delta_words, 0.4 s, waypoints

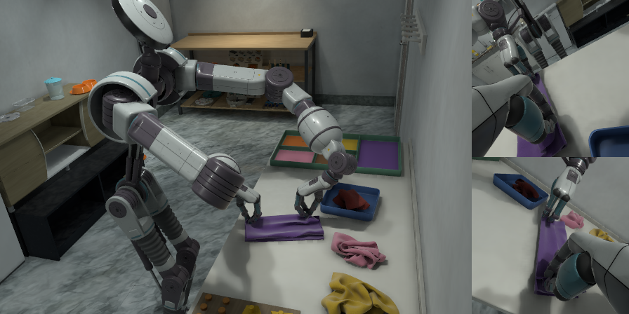R -20 983 1403, 0 100 0, 93 0 -37, 0, tips 21 52 152, 29 72 155, 5 68 153. L 219 975 1408, 0 100 0, 100 0 -9, 0, tips 20 -56 149, 29 -63 152, 5 -72 155. Base. Camera 1024, -3 45 89, 100 7 0

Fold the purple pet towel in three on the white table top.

R down 3 tipaway 0t504525489i501477490m501493496 L right 3 down 7 away 2 ccw 1 open 1t504481491i500511495m501511495
